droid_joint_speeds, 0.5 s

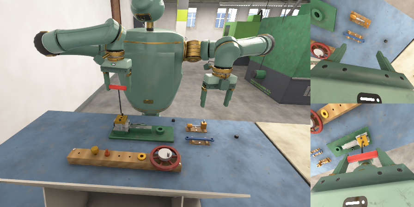R joints 106 31 -81 117 -118 123 54, 380 -99 234, -1 -1 -100, -16 -99 1, 79. L joints 123 67 -109 124 135 -108 99, 385 299 188, 0 0 -100, -17 99 0, 90. Torso joints 343. Base. Camera 953 88 473, -88 -5 -46, -7 100 2

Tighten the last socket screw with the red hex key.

[0.17, 0.02, -0.18, 0.05, 0.23, -0.24, -1.80, 0.36, 0.00, 0.00, 0.00, 0.00, 0.00, 0.00, 0.00, 0.18, 0.000, 0.000, 0.000, 0.000]
